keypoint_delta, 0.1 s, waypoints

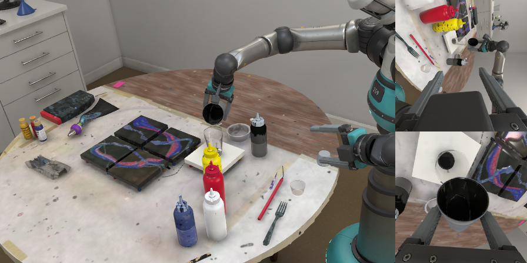R -28 780 1299, -22 92 32, -89 -32 33, 64. L 227 648 881, -49 41 77, -22 -91 34, 72. Camera 1702, -6 55 84, 99 11 0

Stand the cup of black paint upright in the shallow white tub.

R498501489499494523507495515 L500501500501498500500498501
